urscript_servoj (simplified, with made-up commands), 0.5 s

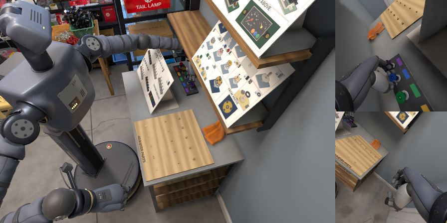R joints 36 77 -19 122 92 -74 -2, 442 -301 352, 0 0 -100, 76 65 0, 11, tips 17 28 107, 17 66 108, 6 43 74, -10 40 66, -21 39 60. L joints 46 60 -52 33 111 -72 -95, 482 603 66, -8 11 -99, -60 79 14, 21, tips 15 -28 124, 24 -63 125, 6 -64 126, -10 -42 57, -22 -41 52. Torso joints 790. Base. Camera 661 -401 1082, -19 55 -81, 95 31 -1
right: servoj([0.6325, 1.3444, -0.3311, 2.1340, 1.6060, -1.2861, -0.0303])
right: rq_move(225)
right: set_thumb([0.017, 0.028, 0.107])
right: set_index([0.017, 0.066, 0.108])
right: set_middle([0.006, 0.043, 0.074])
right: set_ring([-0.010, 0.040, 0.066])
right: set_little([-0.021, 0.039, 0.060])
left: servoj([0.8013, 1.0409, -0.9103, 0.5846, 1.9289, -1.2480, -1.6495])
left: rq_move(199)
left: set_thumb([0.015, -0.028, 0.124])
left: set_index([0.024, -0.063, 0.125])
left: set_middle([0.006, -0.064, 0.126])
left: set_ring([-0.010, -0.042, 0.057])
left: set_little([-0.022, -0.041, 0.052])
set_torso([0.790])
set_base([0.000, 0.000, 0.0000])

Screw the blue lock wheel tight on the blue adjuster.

right: servoj([0.6299, 1.3478, -0.3293, 2.1356, 1.6080, -1.2834, -0.0305])
right: rq_move(224)
right: set_middle([0.006, 0.043, 0.073])
right: set_little([-0.021, 0.039, 0.059])
left: servoj([0.6217, 1.2080, -0.8906, 0.9344, 1.9289, -0.9026, -1.0479])
left: rq_move(180)
left: set_thumb([0.015, -0.024, 0.125])
left: set_index([0.024, -0.068, 0.125])
left: set_middle([0.006, -0.069, 0.126])
left: set_ring([-0.010, -0.043, 0.056])
left: set_little([-0.022, -0.041, 0.051])
set_base([0.000, 0.000, 0.0002])
